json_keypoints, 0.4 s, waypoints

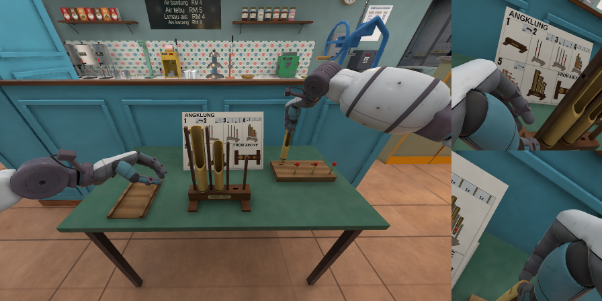R 899 -288 228, 0 1 -100, 100 -7 0, 0, tips 22 45 152, 25 65 154, 9 56 80. L 637 226 176, 1 -83 -56, -100 -1 0, 20, tips 21 -38 153, 30 -78 154, 5 -78 155. Base. Head 0 33. Camera 263 0 522, 84 0 -55, 0 -100 0
{"right": {"points": [899.2, -289.3, 347.5, 888.8, -287.8, 227.5, 908.7, -289.1, 227.5], "thumb": [21.6, 44.6, 152.1], "index": [25.2, 64.8, 153.8], "middle": [8.9, 55.8, 79.6]}, "left": {"points": [636.4, 325.0, 243.5, 617.4, 225.7, 175.9, 657.2, 225.9, 176.1], "thumb": [21.1, -37.7, 153.0], "index": [29.9, -78.1, 154.2], "middle": [5.4, -78.0, 154.7]}, "base": [0.0, 0.0, 0.000], "head": [0.001, 0.578]}

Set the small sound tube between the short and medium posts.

{"right": {"points": [885.2, -272.9, 356.6, 875.9, -270.6, 236.5, 895.8, -272.4, 236.6], "thumb": [22.5, 47.8, 151.3], "index": [25.8, 61.6, 152.5], "middle": [8.9, 55.5, 78.8]}, "left": {"points": [636.4, 324.9, 243.5, 617.3, 225.5, 175.9, 657.3, 225.8, 176.1], "thumb": [21.0, -37.8, 153.0], "index": [29.9, -78.5, 154.2]}}
